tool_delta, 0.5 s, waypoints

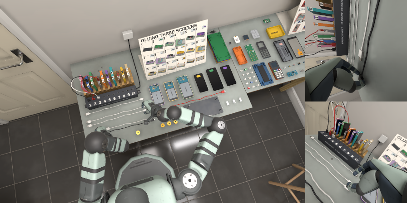R -24 1142 262, -32 94 -12, -37 0 93, 13, tips 12 22 104, 13 58 105, 6 37 63, -8 34 55. L -300 1242 130, -57 81 -16, 28 1 -96, 9, tips 12 -24 104, 12 -55 105, 5 -36 62, -8 -34 55. Base. Camera 1253, 2 96 26, 100 -2 0

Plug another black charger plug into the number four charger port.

R500500500500500500501t500501500i500499500m500500500r500500500 L501502501504500497501t501501500i499499500m500500500r500500500 B500500500
